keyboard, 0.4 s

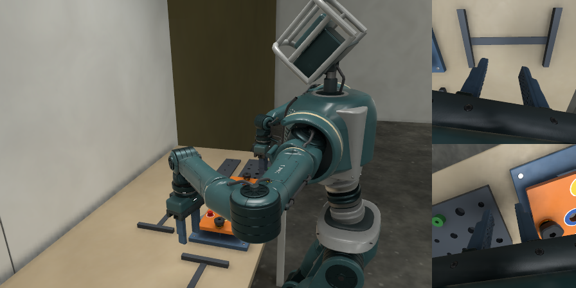R 179 616 1388, 0 100 -1, -43 -1 -90, 33. L -89 533 804, 0 100 1, -54 1 -84, 47. Base. Camera 699, -1 34 94, 100 4 0

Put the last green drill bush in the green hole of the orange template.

R> d30 f8 w80 e3
